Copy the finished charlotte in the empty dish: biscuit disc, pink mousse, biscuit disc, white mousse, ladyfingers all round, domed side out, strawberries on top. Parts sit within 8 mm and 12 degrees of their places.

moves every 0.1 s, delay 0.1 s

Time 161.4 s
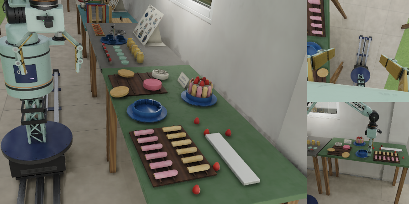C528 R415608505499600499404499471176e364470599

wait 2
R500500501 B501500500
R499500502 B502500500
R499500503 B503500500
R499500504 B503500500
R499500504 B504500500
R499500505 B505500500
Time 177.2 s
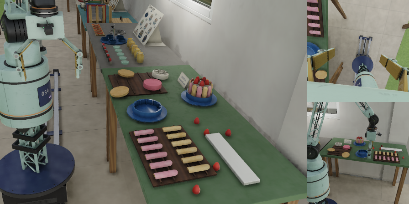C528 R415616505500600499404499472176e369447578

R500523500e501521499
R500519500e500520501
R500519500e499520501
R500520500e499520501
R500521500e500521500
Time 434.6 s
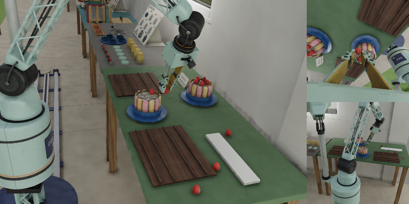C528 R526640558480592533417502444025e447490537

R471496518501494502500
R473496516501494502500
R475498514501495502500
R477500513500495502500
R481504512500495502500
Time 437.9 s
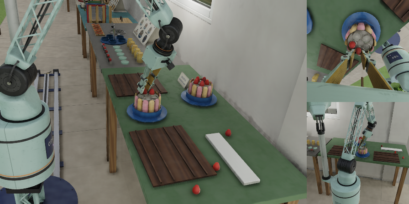C528 R503650573472591529427500431030e442488545

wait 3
R501497500
R501492501
R501483500
R503477498500499500505
R510477488500494499500
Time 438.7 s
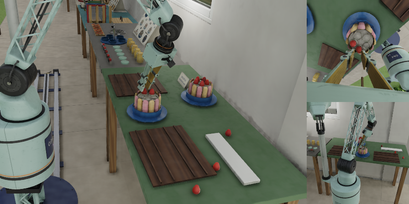C528 R503646573472592529427500431030e440486545

R518481477500489498504
R522489468500487498500
R524495463500486499500
R526500461500487499500
R526503462499488499504
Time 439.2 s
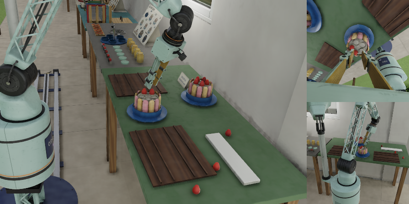C528 R513637560471593524441503419034e442487541

R526504463499489499500
R525504464498490499506
R524504462498490499500
R524505461498490499500
R526508460498491499500
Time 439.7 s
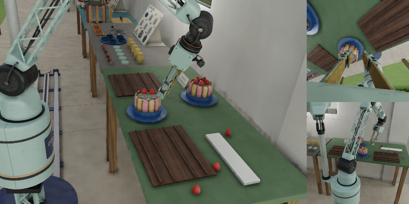C528 R526638540468593519459504409040e454495533

R528509461498491499500
R528509461498491499500
R528509462498491499504
R526509462498491499500
R525510462498490500500
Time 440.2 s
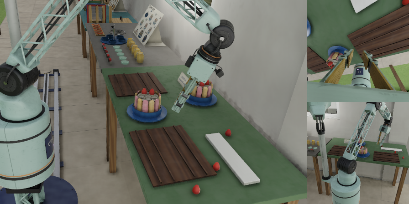C528 R541642519466593513475504403040e467505525

R525510462498490500497
R526511462497491500500
R526511464497491500500
R525511467498491500507
R522511468498491500500
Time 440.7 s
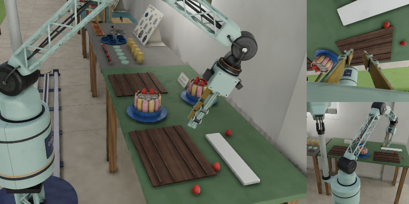C528 R555647498463593505491502400041e480519516

R520512469498491500500
R519511472498491500500
R520512473498491501500
R518513475497491501500
R517516476497491501500
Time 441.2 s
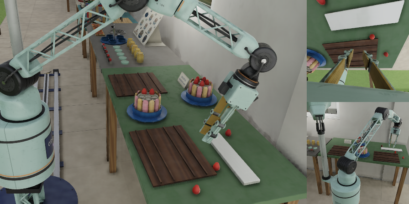C528 R566652482461592499507502400041e491533510

R514514479498492501500
R514515480498493502500
R511515484499493502500
R508517488499494501500
R504518492498496500500
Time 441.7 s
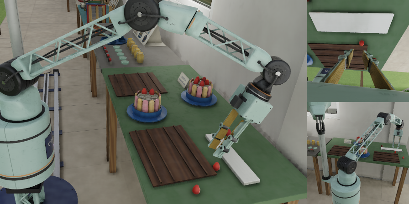C528 R573659471458590492521501402041e499547506

R503518496498497500500
R501516499
R499513500
R500510500
R501508500
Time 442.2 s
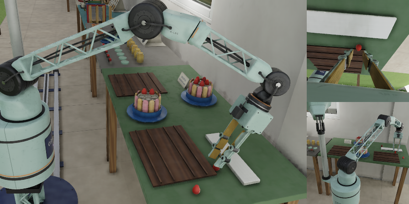C528 R574668469458590489525500403041e502552506

R501506500
R500503500
hold
hold
hold
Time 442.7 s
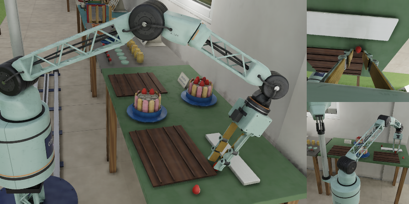C528 R575671469458590488525499403041e503553506

R500503500
R500506500
R500507500
R501505500
R501503500
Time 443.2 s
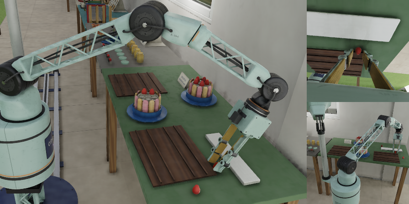C528 R575673469458590488525499403041e503554506

hold
R500500500500500500482
hold
hold
hold
hold
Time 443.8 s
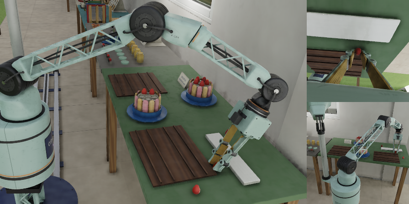C528 R575674469458590488525499403025e503555506

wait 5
R500497501
R501492501
R502485501
R502480502
R499475507
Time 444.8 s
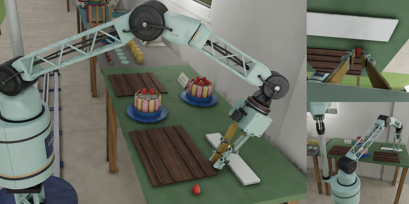C528 R575670469458590488526499403025e503553506

R494473512
R486476520501501501500
R478482527
R474486532501500502500
R472486536
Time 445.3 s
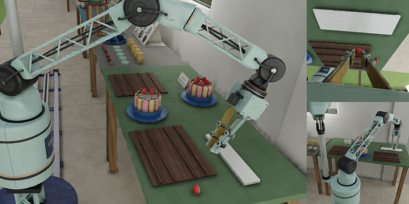C528 R570658478458590489525500403025e496541511

R473487535501500502500
R472486534501500502500
R472488534501500503500
R471489535501499503500
R473490535
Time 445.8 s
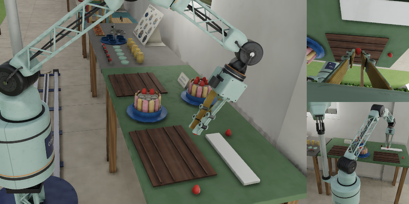C528 R554651497457589488526500403025e486524523

R474489533501499502500
R474491533502499502500
R472493533502499502500
R472493534501498502500
R473492535501498502500
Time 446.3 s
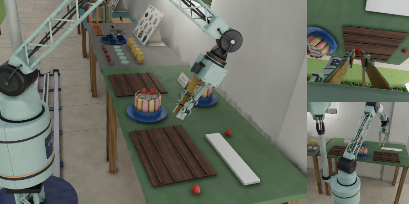C528 R539646515456589487529501404025e475511533

R472492536501498502500
R472492535501498501500
R473492534501498501500
R474493533501498501500
R477495532501498500500
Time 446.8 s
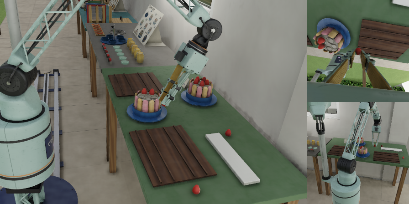C528 R524642534456588484534500406025e463501545

R478495530
R479495527501499501500
R480496525502498500500
R481497524502498500500
R482497523501499500500
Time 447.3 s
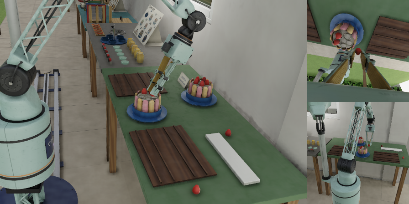C528 R512639550458589482539500408025e452494553

R484499522501499500500
R485499521501499499500
R487503518
R488505516501500500500
R492510511501500500500
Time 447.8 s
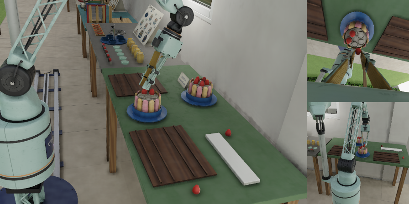C528 R503639562460590481541499409025e445490559

R496513507
R499514503
R500512500501500500500
R499508499
R499507500
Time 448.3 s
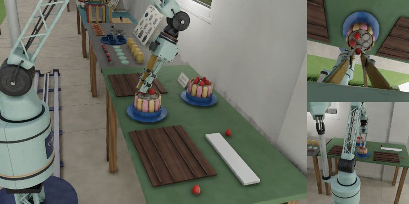C528 R501646566460590481542499409025e447491561

R500505500
R500503500
hold
hold
hold
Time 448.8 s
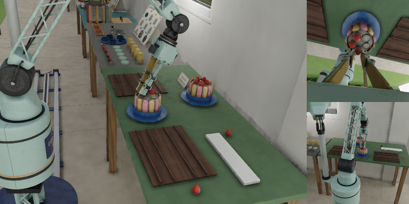C528 R500648566461590482541500409025e448492561

R500501499
R499503498
R499505498
R500505499
R500504500
R500503500
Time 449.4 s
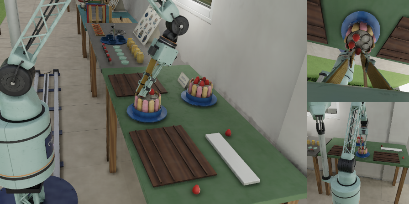C528 R500650565460590482541500409025e449493561

R500503500
R500502499
hold
hold
hold
R500500500500500500505
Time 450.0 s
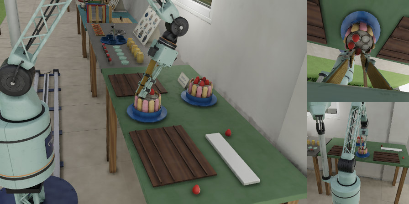C528 R500651565461590482541500409025e449493561

hold
hold
hold
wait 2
R500496500
R500490500
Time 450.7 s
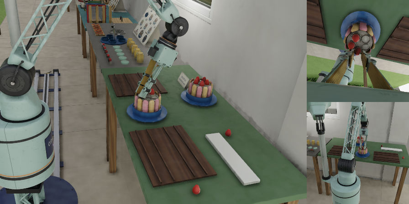C528 R500651565460590482541500409030e449493561

R499483501
R499479498500500500505
R504477486501498499500
R511479473501495499504
R515487464501495499500
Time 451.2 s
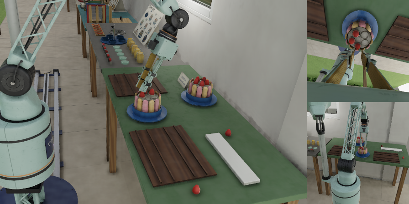C528 R500641562462591482543500410030e443489558

R518494460501495499506
R518499455500496499500
R518501455499496499506
R517503456499496498500
R517503459499497498500
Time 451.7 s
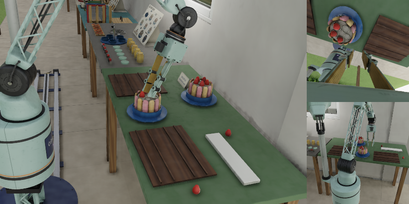C528 R510638540465592482550502413037e444489548

R518503459498497498500
R518504458498497498503
R516504457498497499500
R516505457498497499500
R516506458498497498500
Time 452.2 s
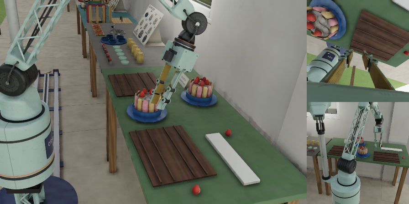C528 R518639517468593481554502416040e450492538

R516505458498496498500
R517505459498496499500
R518507460497497499504
R518510459497496498500
R518511457498496498500
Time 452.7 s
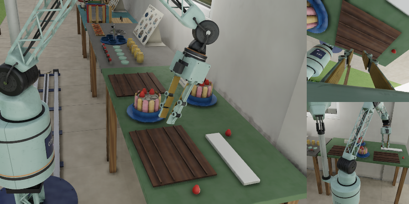C528 R527642494469593479558501419040e457497527

R519512457498496499500
R520513458497495499500
R519512460497495499500
R517511462497495499500
R516512463498495499503
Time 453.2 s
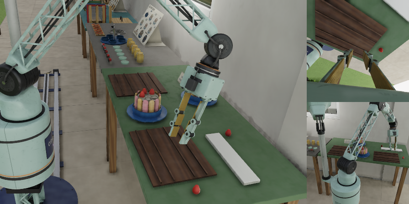C528 R537648472471593476564500423044e465506516

R515512466498494499500
R514513467497494499500
R512513469497495499494
R511513471498495500500
R510512474498494500500
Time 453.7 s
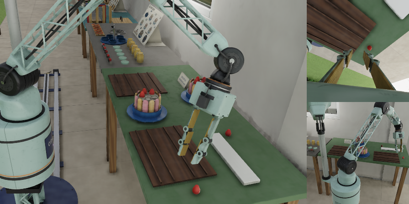C528 R545654453473592472570499429047e472514507

R510512477498494500505
R509512480498495500500
R509514482498495500500
R506514486498495501500
R503515491
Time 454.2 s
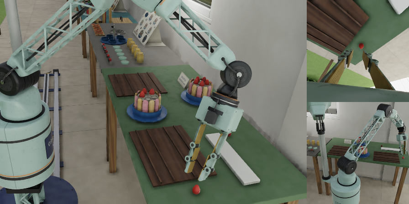C528 R550661440474591469576500436042e478522501

R502516496
R501513499499499499500
R501512500
R500510500
R500508500
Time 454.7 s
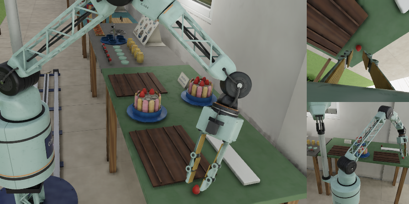C528 R551668438474591467578500438042e481526499

R500505500
R500504500
hold
hold
hold
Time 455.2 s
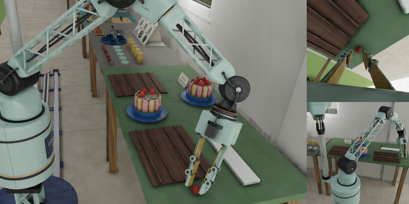C528 R551671438474591467578500438042e482527499

hold
R500503499
R501506499
R501506500
R500504500
R500502500
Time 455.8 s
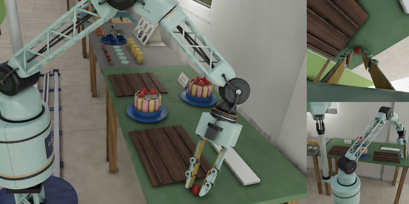C528 R551673437474591467578500438042e483528498

hold
R500500500500500500481
hold
R500500500
hold
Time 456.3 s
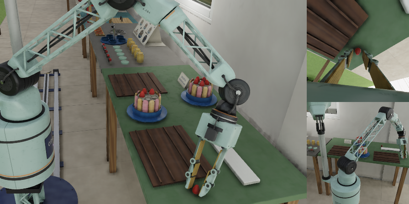C528 R551674437474591467578499438036e483528498

hold
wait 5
R500496500
R500491501
R500484501
R499479502
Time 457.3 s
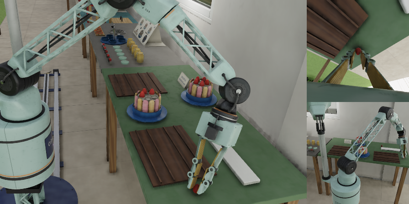C528 R551672438474591467578499438025e482527499

R497474508500499500500
R495473515500498501500
R490478527500496501500
R487485536500495502500
R485487541500494502500
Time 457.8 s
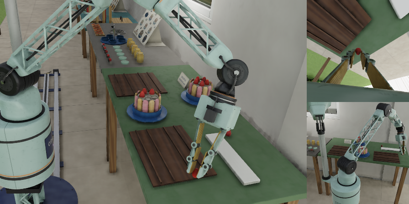C528 R548659445476591466581499441025e475518505

R487489541501494502500
R486489541501495502500
R487491541502495503500
R485492542502494503500
R484493542502494502500
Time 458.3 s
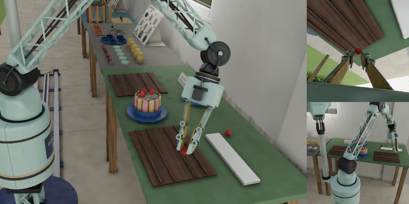C528 R541653467478590462587501451025e467506519

R483492542501494502500
R482491542501494502500
R482492544502493502500
R482492545502493502500
R484493545502493502500
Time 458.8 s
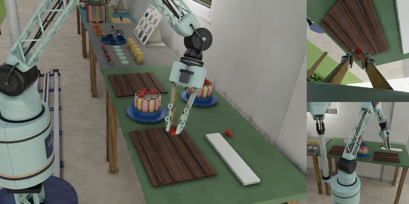C528 R531649491482590459593502464025e457497533

R484492546501493502500
R484492544501493502500
R484493542502492502500
R484494541502492502500
R485494542502493501500
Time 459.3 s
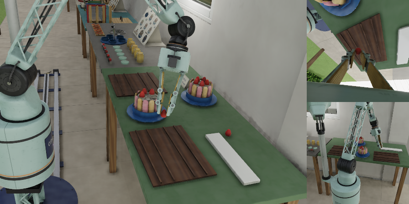C528 R522645515487589457598504479025e446490547

R487494541502493501500
R488493539502492501500
R488495537502493500500
R489496535502494500500
R489497531502493500500
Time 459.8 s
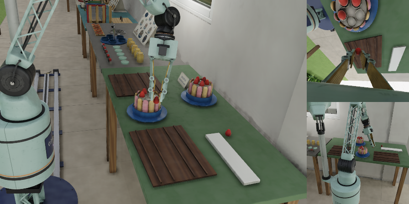C528 R514641537495589455600503494025e435485557

R491497529502493500500
R490496527502494500500
R492498527502495500500
R492500523503495499500
R493502519503495499500
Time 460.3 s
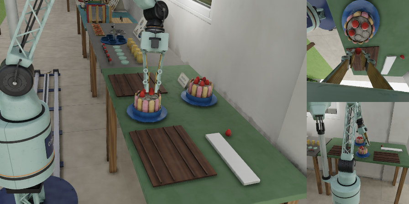C528 R509639553502590456600502507025e427482563

R495508512502497499500
R498514507501498500500
R499515502
R500512500
R500509500
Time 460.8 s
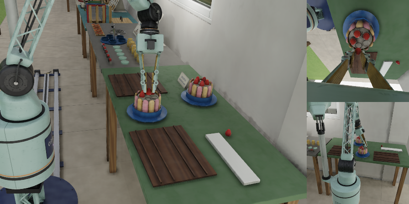C528 R506644559506590457599500513025e426482566

R500507501
R500505501
R500504500501500500500
hold
hold
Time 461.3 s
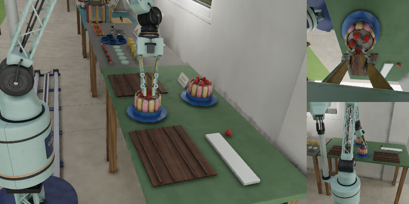C528 R506648559505591458599500513025e429483567

hold
R500501500
R501503500
R501504500
R500503500
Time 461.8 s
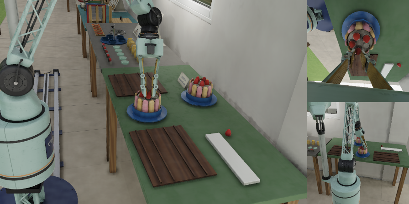C528 R507649559505591458599500513025e429483567

R499502500
R499502500
R499502500
R500502501
hold
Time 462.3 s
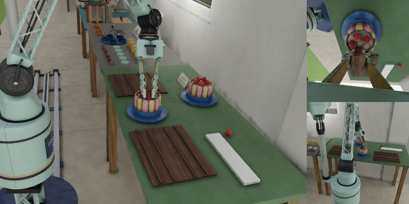C528 R506650559506591458599500513025e430484567

hold
hold
R500500500500500500505
hold
hold
hold
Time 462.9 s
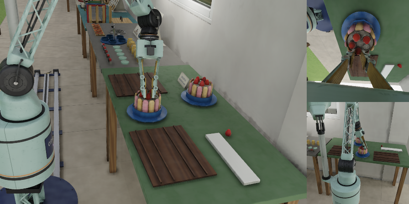C528 R506650559505591458599500513029e430484567

hold
hold
R500495500
R500490500
R500482500
R504477498500499500503
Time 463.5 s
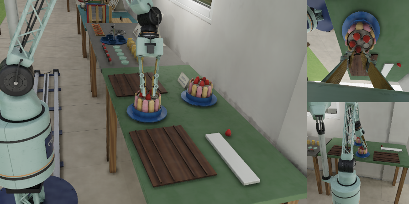C528 R506647560506591458599500513030e429483567

R516477494502495500500
R529481491504491500505
R537488487504490501500
R541493486503489500503
R545498485503489499500
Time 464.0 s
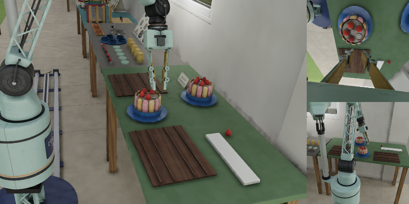C528 R519637555510593465597500526037e425481561

R544500484502489498500
R545503485501489498500
R545505486501490498504
R545507485501490497500
R546509484500490497500
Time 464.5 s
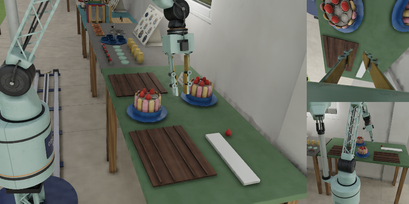C528 R544638546515595472590499544042e438486556

R544511485500490497500
R543513486500489496500
R540513486499489496500
R539513488499490497500
R538515488499490497500
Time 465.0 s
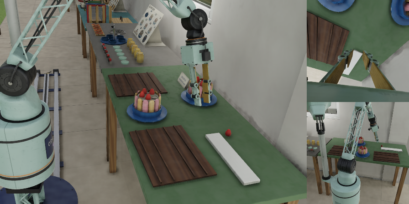C528 R567644538521595476579498561042e453494551

R536516487499490497500
R534516489498490497500
R532516490498490497500
R529516492499490497500
R526516492499491497500
